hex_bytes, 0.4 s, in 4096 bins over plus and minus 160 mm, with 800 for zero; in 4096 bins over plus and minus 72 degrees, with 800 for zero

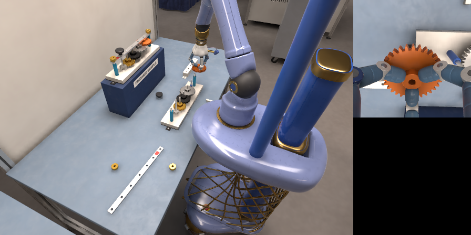R 128 684 1082, 0 100 2, -80 1 -60, 19, tips 0 -18 131, 16 8 132, -14 8 132. Base. Camera 822, 0 71 70, 100 0 0

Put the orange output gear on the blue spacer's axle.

94BB5B7597F58067F0F96800800800800800800800800800800800800
